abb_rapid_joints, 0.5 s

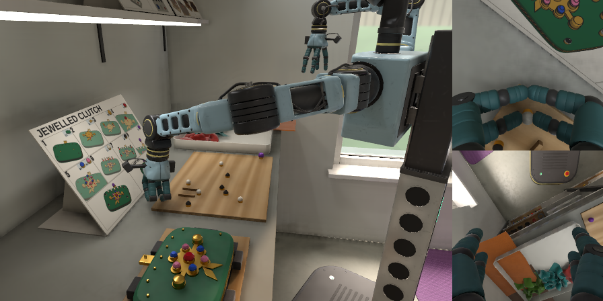R joints -1 140 24 115 -37 84 124, 365 -248 327, 0 0 -100, 0 100 0, 112, tips 19 -66 131, 19 66 131, -19 66 131, -19 -66 131. L joints 87 76 -104 81 -96 70 -18, 471 523 18, 6 13 -99, 89 -45 0, 0, tips 19 7 108, 19 -6 108, -19 -13 109, -19 13 109. Torso joints 632. Base. Camera -167 1001 476, 58 -73 -36, -78 -62 0
T_ROB_R: MoveAbsJ [-0.9,140.1,23.6,115.1,-36.6,83.8,123.5], vmax, fine, tool0;
T_ROB_R: g_MoveTo 111.7;
T_ROB_R: Set_thumb [18.6,-65.8,131.2];
T_ROB_R: Set_index [18.6,65.7,131.2];
T_ROB_R: Set_middle [-18.6,65.7,131.2];
T_ROB_R: Set_ring [-18.6,-65.7,131.2];
T_ROB_L: MoveAbsJ [86.6,75.5,-104.3,81.2,-96.2,69.9,-18.4], vmax, fine, tool0;
T_ROB_L: g_MoveTo 0.0;
T_ROB_L: Set_thumb [18.6,6.5,108.0];
T_ROB_L: Set_index [18.6,-6.5,107.7];
T_ROB_L: Set_middle [-18.6,-13.0,109.1];
T_ROB_L: Set_ring [-18.6,13.1,108.8];
Set_torso [632.3];
Set_base [0.0,0.0,0.0];

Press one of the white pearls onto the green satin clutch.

T_ROB_L: MoveAbsJ [88.1,77.8,-103.3,83.1,-96.4,72.2,-19.6], vmax, fine, tool0;
T_ROB_L: Set_thumb [18.6,6.0,107.8];
T_ROB_L: Set_index [18.6,-5.3,106.7];
T_ROB_L: Set_middle [-18.6,-9.0,106.9];
T_ROB_L: Set_ring [-18.6,9.3,106.7];
Set_base [-0.1,0.1,0.0];
